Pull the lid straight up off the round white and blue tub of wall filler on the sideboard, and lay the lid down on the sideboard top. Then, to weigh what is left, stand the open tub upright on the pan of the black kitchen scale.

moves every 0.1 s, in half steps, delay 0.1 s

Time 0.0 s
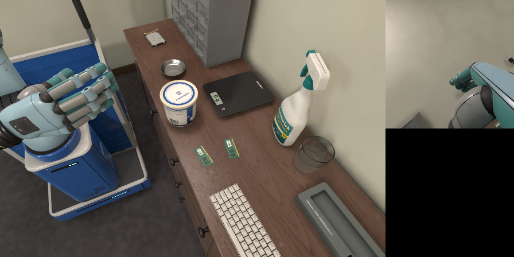C555 R439571338548504588582462457114t518487647i525624648m505625649r485625645l467623622e347521379

hold
Rt500498500i500503499m500501500
Rt500490496i500512494m500507496r500503498l500501499
Rt499480490i500521488m500515491r500512493l499507496
Rt502475483i500525480m500524483r500522485l498516488
Rt503480484i500521482m500523482r500524482l498521483
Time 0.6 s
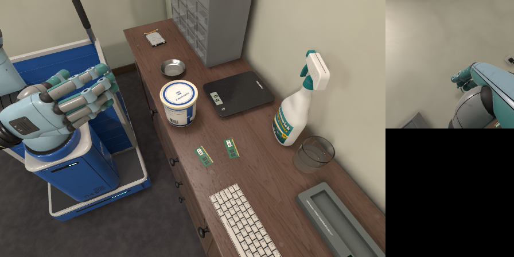C555 R439571338548504588582462457114t518469638i525643640m505639640r485637638l466628619e347521379

Rt501488488i500512487m500514487r500514488l498519482
Rt497495494i500505493m500507493r500507493
Rt498498497r500505495
Rt499500499i500498500m500499500r500502499l500502498
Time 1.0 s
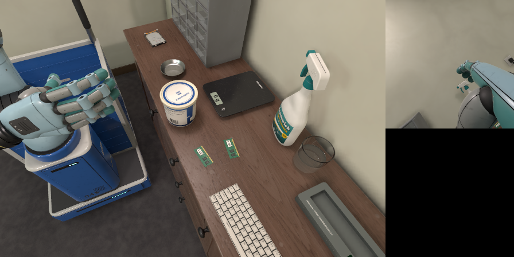C555 R439571338548504588582462457114t517457626i525654626m505654627r485653624l465645604e347521379

R504502502498502504500t500504503i500493507m500495505r500495505l502494506
R510504508495508511500t500507508i500490510m500492508r500490509l502491509
R520508516490514518500t500510510i500489511m500490510r500488510l502489510
R530512523487522528500t500511509i500489509m500489509r500489509l500497503
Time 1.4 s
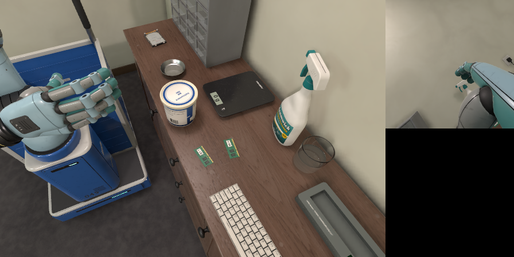C555 R440572339551508586582465455114t518464633i525645635m505647634r485645632l467637612e345521382

R536516529484526534500t500512507i500494504m500489508r500495504l500497503
R539516534482528538500i500494504m500494504r500495504
R541518533480530539500t500503502i500498501m500500499
R542518535480530539500i500493503m500499499
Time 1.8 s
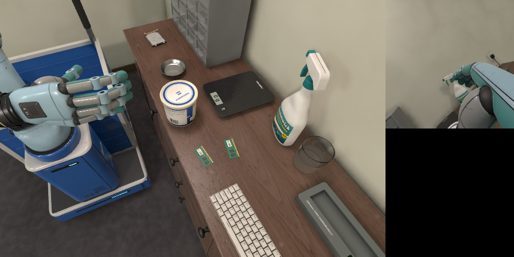C555 R447576344558525577581477446114t518475640i525637641m505638641r485637638l467634615e335523395

R542518535479530540500t500491495i500499500m500498501
R544516533479532540500t500496497
R544516533479532540500t500502500m500499502
R544516533478532539500t500505502i500501500
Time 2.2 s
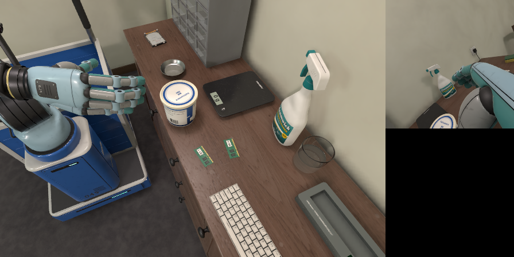C555 R454580349561547564576489436114t518471638i525635641m505636642r485636638l467634615e320525400

R539514530480528535500t500505503
R533508524483524528500t500510503i500494502m500496501
R527504518485518522500t501500500i500499500m500499500
R525506517489516519500t500503501i500498501m500499500
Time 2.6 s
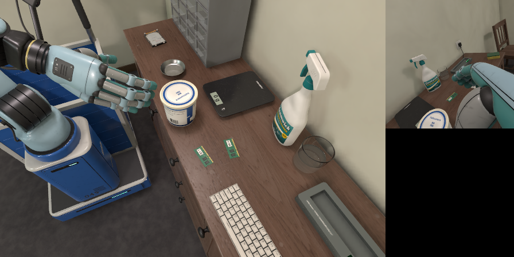C555 R460583352559563550567495426114t518480641i525632642m505634643r485636638l467634615e310524392

R523508516489514517500t500507503i500497502m500498501
R523506516491512515500t500513504i500494502m500497501
R520506516493510514500t500496499i500503499m500502500
R520506516493510514500
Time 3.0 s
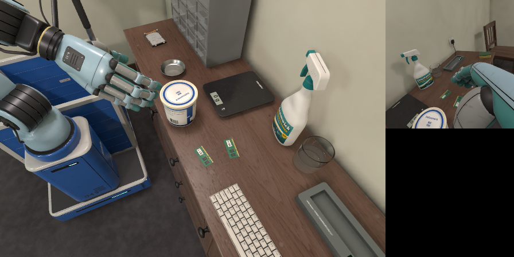C555 R463585354556571543562498422114t518486644i525629644m505632643r485636638l467634615e309521384

R519506514493510514500
R520506513493510514500
R524508515492514517500
R529512519490516521500
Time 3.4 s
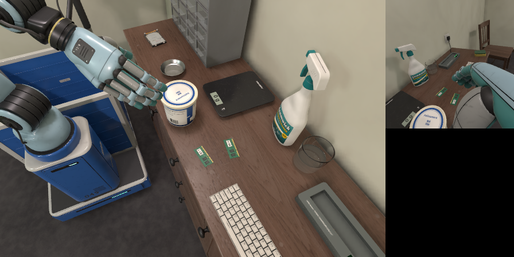C555 R466587356552577537558500419114t518477641i525635642m505636643r485636638l467634615e312519378

R533516521486520526500
R541518523484524530500
R546522527482526534500
R549526530481528537500
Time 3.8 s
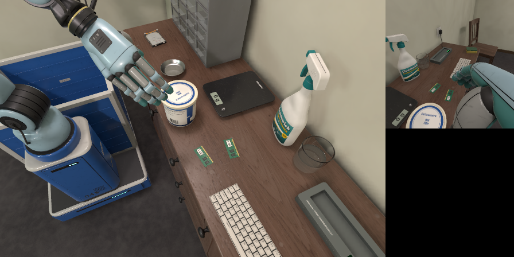C555 R471590360543587524547501412114t518477641i525635642m505636643r485636638l467634615e323515370

R550530532481528537500
R549536535480530539500
R549542535480528539500
R548548533481528541500
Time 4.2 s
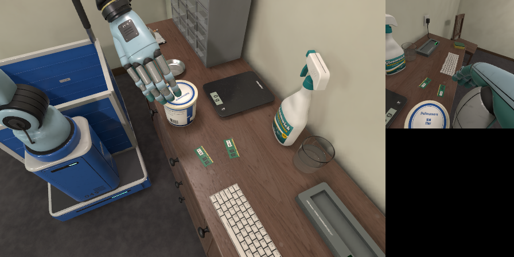C555 R478595364526596508532500405114t518476641i525635642m505636643r485636638l467634615e346512369

R546552530483528540500
R539554527485526536500
R530550521488520529500
R520536513492512520500
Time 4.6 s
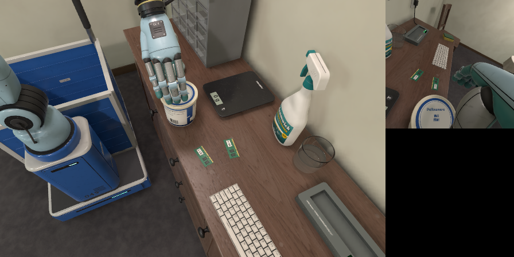C555 R484604368507600497518496402114t518476641i525635642m505636643r485636638l467634615e370514375

hold
hold
hold
hold
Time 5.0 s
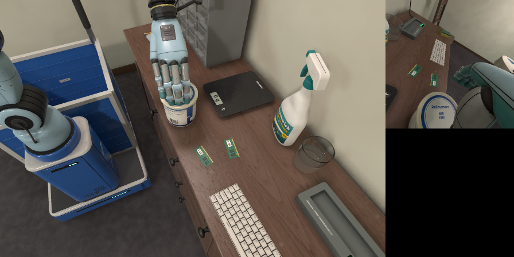C555 R485606368502600495516495401114t518476641i525635642m505636643r485636638l467634615e375515376

R498502501i500499500m500499500r500499500
R500516500t500504502i500496502m500496502r500496502l500496503
R499530498t500507503m500498501
R499542498t500501500i500500501r500499501l500499501
R499546498t501500500i500501500r500499501l500499501
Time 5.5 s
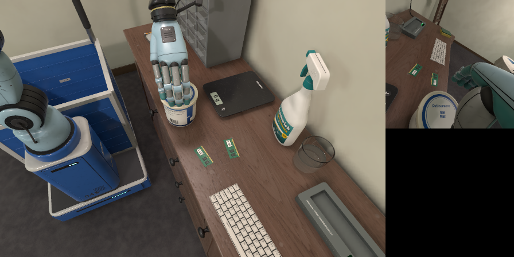C555 R485609368502600495516495401114t518481643i525632644m505633644r485633640l467630618e376515376

R500546500t500508502i500496501m500497501
R502544499t500499500i500498501m500499501l500499500
R500532500502502499500t500501500i500498501
Rt500506502i500495502m500498500
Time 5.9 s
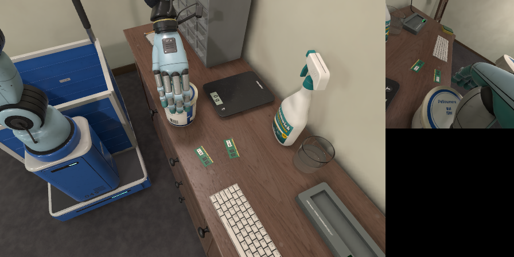C555 R485616368502600495516495401114t518483643i525631644m505632645r485632641l467629619e379516377

Rt500499500i501500500m500499500l499502499
R500502500t500505502i500498501m500498501r500495503l499499501
Rt500495499i500503499m500501500r500498501l499495503
Rt500500502i500498502m500497503r500496502l500492505
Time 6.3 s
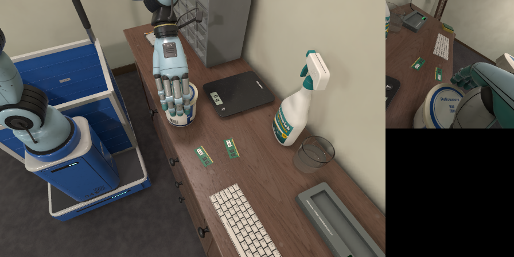C555 R485618368503600496515495401114t518485645i525629645m505631645r485630642l467627620e379516377

Rt500503503i500495504m500494504r500494502l500492505
Rt500508504i500491504m500490504r500491502l501493504
Rt500511502i500489502m500489501r500489501l500498501
Rt500501500i500489501m500489500r500494500l500498501
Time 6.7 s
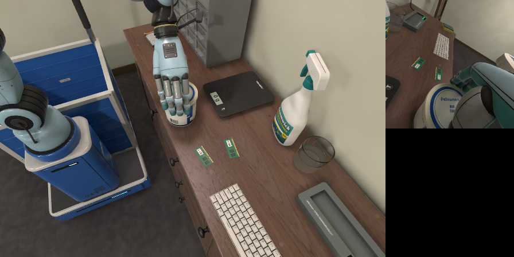C555 R485618368503600496515495401114t518488647i525623649m505623649r485622644l467617626e379516377

Rt500511503i500497501m500500501l500501499
Rt500526505i499493503m500497501
Rt501543504i499486504m500494501
Rt501544502i499478504m500489500
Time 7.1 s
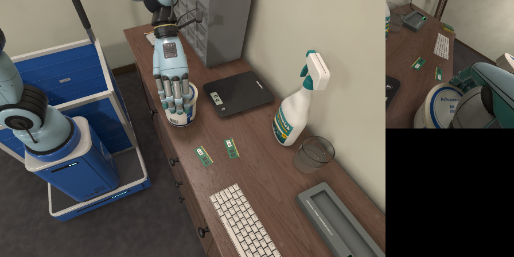C555 R485618368503600496515495401113t518492648i525623649m504622649r485618644l468614627e379516377

Rt501540502i499476505m501488501r500494501
R499494498t500538502m501486501r501492501
R499454498i498475505
R500414500r501494501
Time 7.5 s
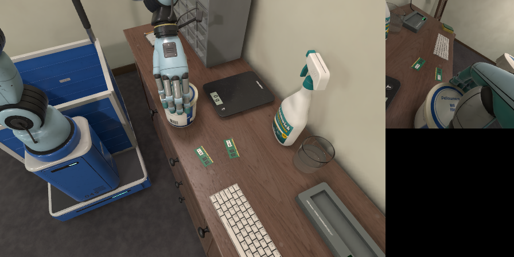C555 R485617368503600495515495401110t519494649i526623649m504622650r485618644l468613627e379516377

R500402500i498477504m501488500r501496501
R500428500
R500462500
R500482500t498535501i499498500m501481501r502489502
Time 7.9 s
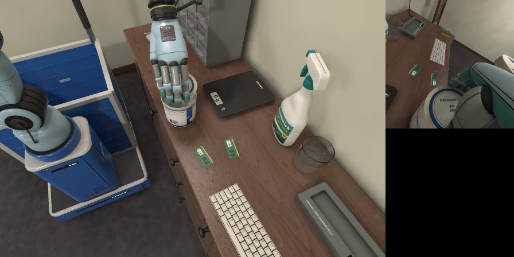C555 R485604368503600496515495401089t520503651i524600654m505621649r484624644l468613627e374515376

Rt498531499i500502500m500488501r502490502
Ri500503499
Rm500487500
Rt496527498m501485500r502495501
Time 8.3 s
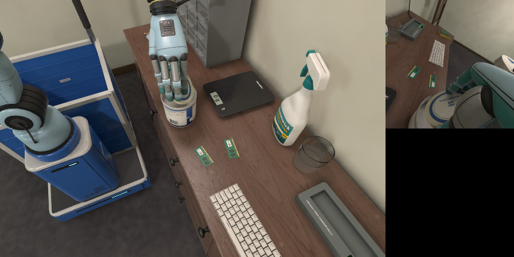C555 R485603368503600496515495401085t522507651i524596654m504624649r483627643l468613627e374514376

R507492488498498494500m501484500l499503499
R519480471499498484500t495526499m501483501r503493502
R538472449500498474500t495534493i501496496m501471499r503496501l500497501
R559474430500496467500t495526495i501497495m501473500r503497501l500499501
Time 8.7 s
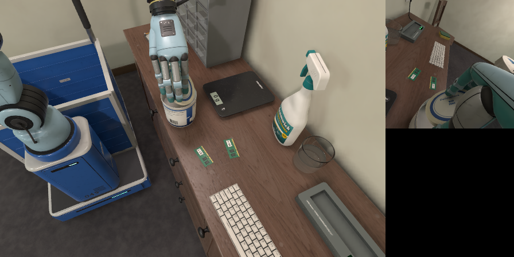C555 R487601366507600495516494401082t521509651i524593654m504626649r483629642l467616626e372514375

R576488419500496464500t499525494r501497501
R591502413500496464500t500483502i501501498m500492501r499479503l500491503
R596512413500498467500t500482503i500504500m500494501r499468501l500482503
R574514437499498477500t499481502i500507500m500499500r500476500l500489501
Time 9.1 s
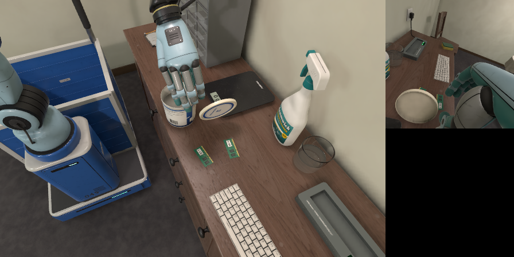C555 R500599353525597497517492402047t518528647i525590649m505596649r485614646l468606630e375515373

R541510464t500488500i500509500m500505500r500494499l500499499
Rt500489500i500510500m500509500r500506500l500508499
R505500497499500496500t500489500i500511500m500510500r500510500l500510499
Rt500488500i500511500m500511500r500511500l500510498
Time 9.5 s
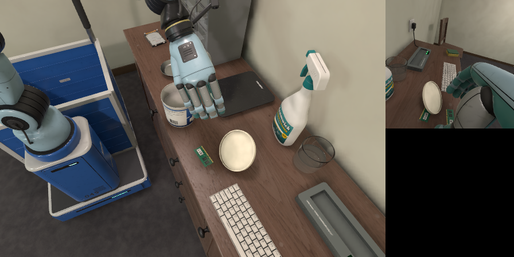C555 R508601347532595497517491402072t517511648i525601649m505601649r485602645l468604630e377515372

R500500500t500490500i500510500m500510500r500510500l500508497
hold
hold
hold
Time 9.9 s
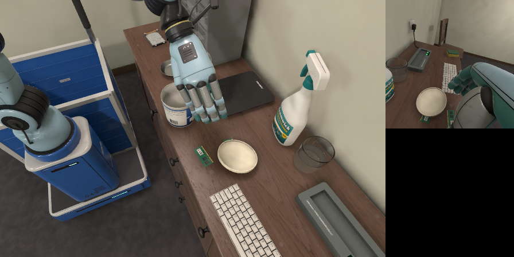C555 R508601347533594497517491402095t517499648i525612649m505612649r485613645l468610628e377515372

hold
hold
hold
hold
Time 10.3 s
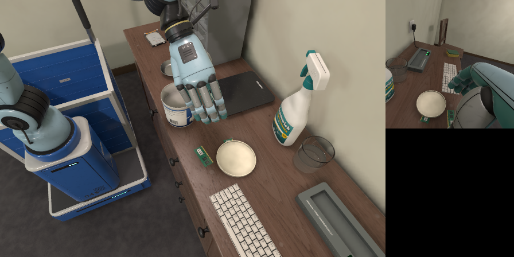C555 R508601347533594497517491402096t517499648i525613649m505613649r485613645l468610629e377515372

R511510491499490506500t501498500i500502500m500502500r500502500l499506498
R522520478497480509500t501495500i500505500m500505500r500505500l499507497
R535532465495468515500t500491500i500506501m500508500r500508500l498511495
R542540455495460518500t500490499i500506500m500510500r500509500l499511495
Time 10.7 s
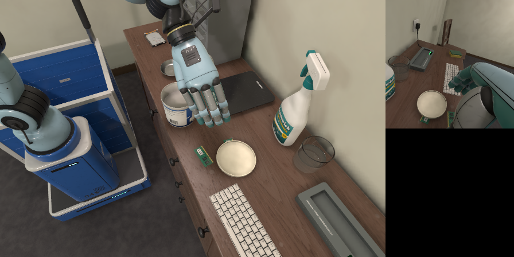C555 R511603344529596498525490404106t518494648i525618650m505617650r485618645l468615627e380516371

R546544450496454519500t500490497i500510497m500511498r500511498l499512493
R548548449494454520500t500489495i500512494m500511495r500511496l500507496
R548554449494452520500m500509496r500509495l500508495
R549558451493452519500i500506497m500505497
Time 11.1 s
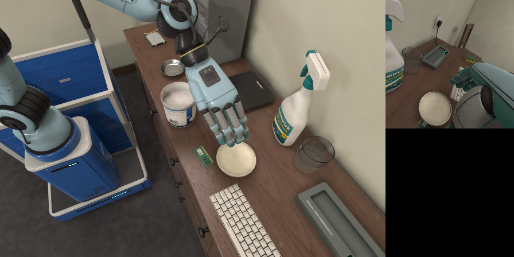C555 R518611337518598502550493414114t518480643i525630645m505631646r485632641l467627620e388518368

R547570452493452519500t500499499
R544580454495454518500
R538588460495458518500
R531588470495466515500
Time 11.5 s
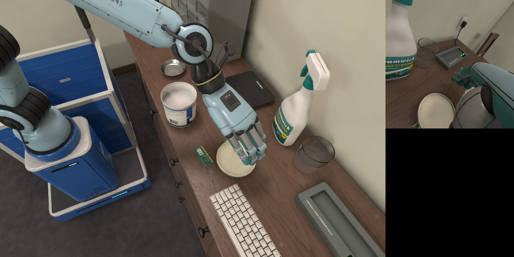C555 R524623330506600502571497430114t518480643i525632644m505633645r485634640l467630617e398522363

R520564480497478509500
hold
hold
hold
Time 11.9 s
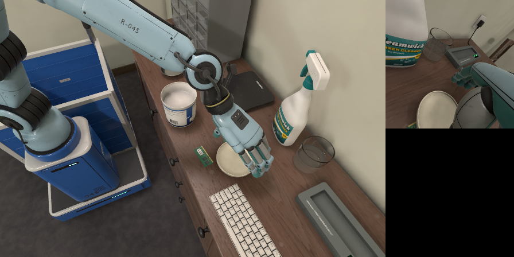C555 R527631327501600501578499437114t518479642i525632644m505633645r485634640l467630617e404525360

hold
hold
R500512500t500503502i500497502m500497502r500497502l500497502
R501526502t500504501i500497501m500499500
R501536502t500502501i500497501m500499501r500499501
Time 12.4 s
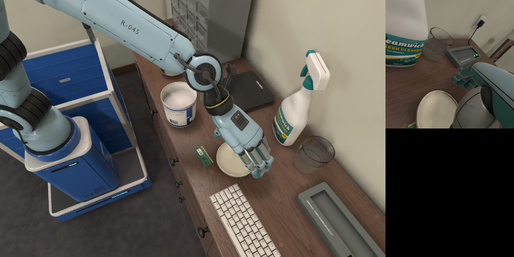C555 R527632327502600501578499437114t518480643i525631645m505631645r485632641l467629619e405525360

R501540502502498499500t500501501m500499501r500499501
R500538500
R500536500t500501500
R500526500499500498500
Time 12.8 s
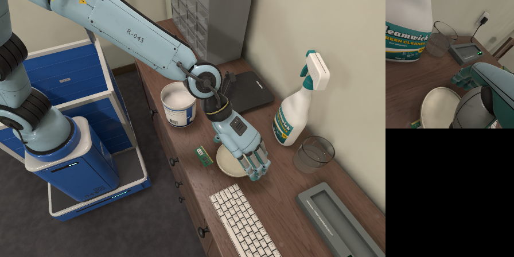C555 R527638327502600501578500438114t518482644i525629645m505630646r485631642l467627619e407527360

hold
hold
Rt500500501m500498501r500497501l500497502
Rt500504503i500496503m500494503r500494503l500494504
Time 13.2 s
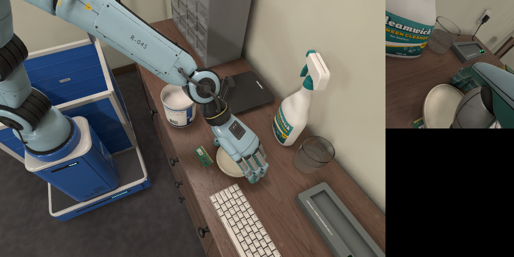C555 R527641327502600501578499437114t518482644i525629645m505630647r485631642l467627620e408527360

Rt500507504i500493504m500491503r500491502l500492505
Rt500510503i500490503m500488502r500489501l500491505
R498502501t500511502i500489502m500487501r500489500l500492504
Rt500508501i500494500m500489500r500495500l500497502
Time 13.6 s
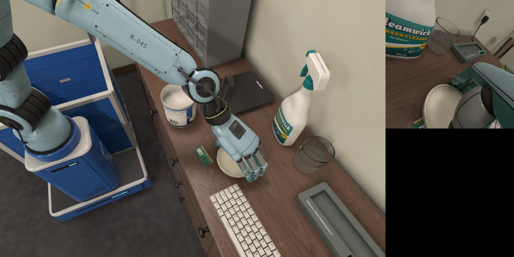C555 R527641327503600500578498438114t518489647i525620649m505622649r485619644l467618625e408527360

Rt500499500i500500501m500500501
Rt500504501i500499501l500502499
Rt500509503i500496502m500500501
hold
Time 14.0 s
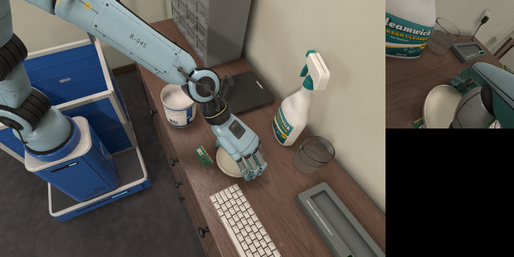C555 R527641327503600500578498438113t518489647i525619650m505621649r485616644l467615627e407527360

Rt500513503i500494500m500495500r500499500l500501500
Rr500497500l500499500
R500502500t500512503
R500490500t500511503
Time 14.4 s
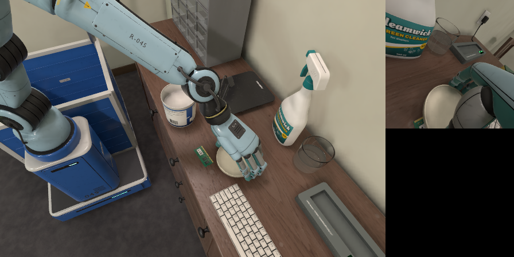C555 R527641327503600501578498438112t518490648i525618649m505621649r485615644l467614627e408527360

R502476499501502502500
R510468493500508500500
R519466485500516500500
R532480476500526500500
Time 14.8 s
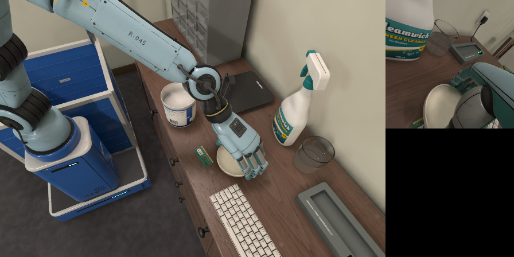C555 R528637327502600501577499436112t518490648i525618649m505621649r485615644l467614626e407527360

R543490467500534500500
R553498460500540500500
R556500458500544500500
R555502459500542500500
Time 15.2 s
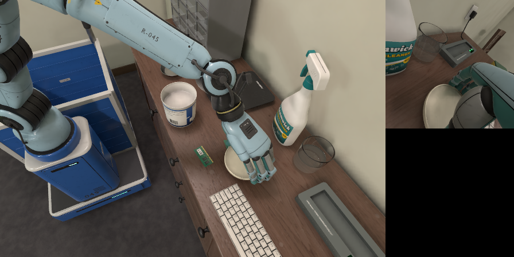C555 R535635321502600501563499423112t518490648i525618649m505621649r485614644l467614626e416532359

R548506464500538500500
R537514473498530501500
R526522481498520501500
R515526490497512499500
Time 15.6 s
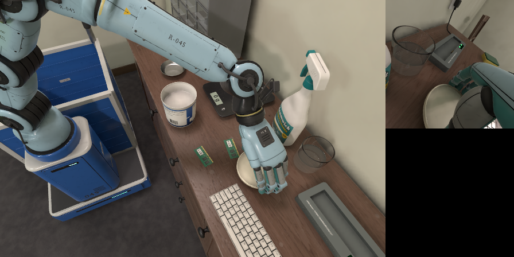C555 R542637316502600501546500411112t518490648i525618649m505621649r485614644l467614626e425538358

R508526494
R502520499
R500512500
hold
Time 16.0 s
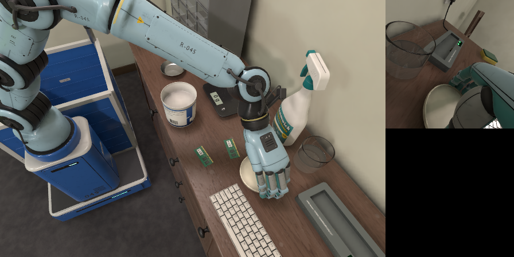C555 R543640315502600500543499410112t518489648i525618649m505621649r485615644l467614626e427540357

hold
Rt500505501i500497500m500498500
R500502500t499500500i500499500m500499500r500500501
Rt500499500i500501500m500501500r500501500l500501500
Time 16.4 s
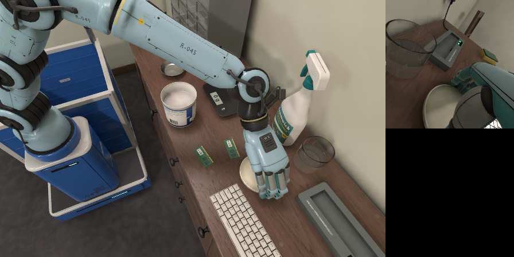C555 R543641315502600499543498410113t518488647i525618649m505621649r485615644l467614626e427540358

Rr500501500
Rt501500500i500502500m500502500r500501500l500501500
Rm500502500r500502500l500501499
Rt500495498i500505500m500507499r500505500l500504498
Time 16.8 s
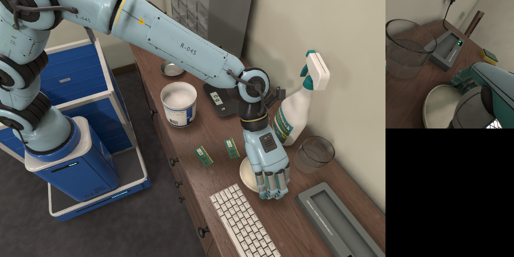C555 R543641315502600499543498410114t518487647i526620649m505622649r485617644l467616626e427540358

Rt500490494i500510496m500511496r500510499l500505497
Rt500491495m500511496r500513497
Rt500497498m500505498l499506497
Rt500502501m500499500l499506497
